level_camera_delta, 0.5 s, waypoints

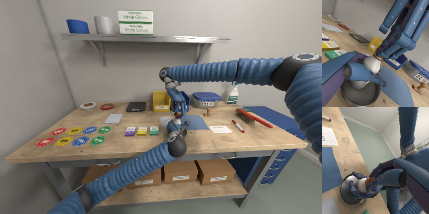R 98 302 551, -1 100 0, 52 0 -85, 22, tips 15 26 145, 25 63 143, 5 63 142, -9 36 58. L 136 381 564, 65 25 72, 74 0 -67, 24, tips 14 -20 147, 22 -64 141, 6 -53 142, -10 -63 137. Camera 442, 0 42 91, 100 -1 0

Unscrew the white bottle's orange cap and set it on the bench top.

R501482501501491499485t502531497i496481493m501484493r500500500 L501501501499500501488t499482499i499509498m500505498r500503500
